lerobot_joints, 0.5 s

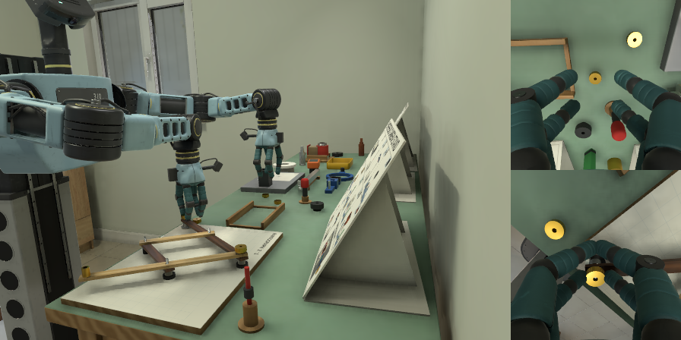R joints 80 17 -93 105 -101 87 -43, 375 15 37, 0 -1 -100, 66 -75 0, 0, tips 19 -5 130, 19 6 130, -19 16 130, -19 -17 131. L joints 77 47 -75 85 -99 96 114, 536 261 91, -1 0 -100, 21 98 0, 36, tips 19 26 131, 19 -26 131, -19 -26 131, -19 26 131. Torso joints 631. Base. Camera 743 -838 326, -22 96 -20, 98 21 -5
{"right_j1.pos": 80.3, "right_j2.pos": 16.6, "right_j3.pos": -93.0, "right_j4.pos": 104.5, "right_j5.pos": -100.5, "right_j6.pos": 87.1, "right_j7.pos": -43.0, "right_grip.pos": 0, "right_thumb_x.pos": 18.6, "right_thumb_y.pos": -4.9, "right_thumb_z.pos": 130.1, "right_index_x.pos": 18.6, "right_index_y.pos": 5.9, "right_index_z.pos": 130.4, "right_middle_x.pos": -18.6, "right_middle_y.pos": 15.9, "right_middle_z.pos": 130.2, "right_ring_x.pos": -18.6, "right_ring_y.pos": -17.0, "right_ring_z.pos": 130.8, "left_j1.pos": 77.5, "left_j2.pos": 46.9, "left_j3.pos": -74.6, "left_j4.pos": 84.9, "left_j5.pos": -99.0, "left_j6.pos": 95.5, "left_j7.pos": 114.2, "left_grip.pos": 32, "left_thumb_x.pos": 18.6, "left_thumb_y.pos": 26.0, "left_thumb_z.pos": 131.3, "left_index_x.pos": 18.6, "left_index_y.pos": -25.9, "left_index_z.pos": 131.1, "left_middle_x.pos": -18.6, "left_middle_y.pos": -25.6, "left_middle_z.pos": 130.8, "left_ring_x.pos": -18.6, "left_ring_y.pos": 25.7, "left_ring_z.pos": 130.9, "t1.pos": 630.8, "forward.pos": 0.0, "left.pos": 0.0, "turn_left.pos": 0.0}

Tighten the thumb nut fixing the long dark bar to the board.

{"right_j1.pos": 79.2, "right_j2.pos": 18.2, "right_j3.pos": -91.7, "right_j4.pos": 105.3, "right_j5.pos": -101.6, "right_j6.pos": 88.1, "right_j7.pos": -18.7, "right_grip.pos": 0, "right_thumb_x.pos": 18.6, "right_thumb_y.pos": 4.4, "right_thumb_z.pos": 125.2, "right_index_x.pos": 18.6, "right_index_y.pos": -8.8, "right_index_z.pos": 122.6, "right_middle_x.pos": -18.6, "right_middle_y.pos": 2.4, "right_middle_z.pos": 124.7, "right_ring_x.pos": -18.6, "right_ring_y.pos": -0.5, "right_ring_z.pos": 124.2, "left_j1.pos": 77.5, "left_j2.pos": 46.9, "left_j3.pos": -74.6, "left_j4.pos": 85.0, "left_j5.pos": -99.0, "left_j6.pos": 95.5, "left_j7.pos": 114.2, "left_grip.pos": 32, "left_thumb_x.pos": 18.6, "left_thumb_y.pos": 25.9, "left_thumb_z.pos": 131.3, "left_index_x.pos": 18.6, "left_index_y.pos": -25.3, "left_index_z.pos": 130.9, "left_middle_x.pos": -18.6, "left_middle_y.pos": -25.4, "left_middle_z.pos": 130.9, "left_ring_x.pos": -18.6, "left_ring_y.pos": 26.4, "left_ring_z.pos": 131.6, "t1.pos": 630.9, "forward.pos": 0.2, "left.pos": -0.1, "turn_left.pos": 0.0}
